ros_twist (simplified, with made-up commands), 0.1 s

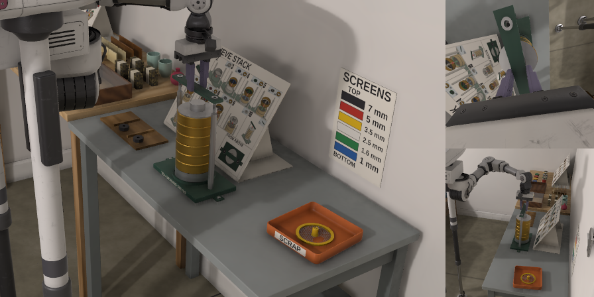R 645 117 278, 0 -1 -100, -100 3 0, 27. Base. Camera -330 -1236 959, 55 70 -46, 80 -60 5

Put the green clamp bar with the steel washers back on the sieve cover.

twist: {linear: {x: 0.000, y: 0.000, z: 0.000}, angular: {x: 0.00, y: 0.00, z: 0.00}}
gripper: {position: 0.017}
cmd_vel: {linear: {x: 0.000, y: 0.000}, angular: {z: 0.00}}
